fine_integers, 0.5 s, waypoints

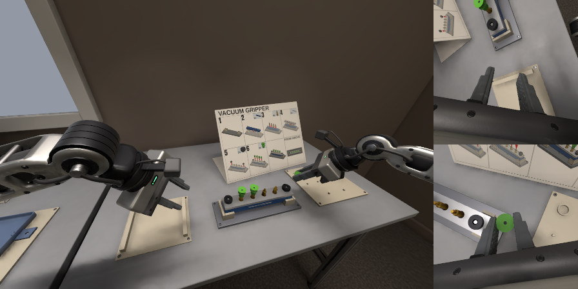R 475 -333 93, 46 41 -79, 68 -73 1, 24. L 377 52 154, 29 -44 -85, -78 40 -48, 36. Base. Camera 130 -10 435, 86 -10 -50, -11 -99 0
47462,-33297,9337,-25796,-10148,-8902,2396,37696,5153,15386,-14769,25986,-8558,3612,0,0,0

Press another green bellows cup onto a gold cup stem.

44770,-23094,11870,-22778,-14203,-7855,4,37701,5159,15395,-14769,25983,-8561,3612,0,0,0
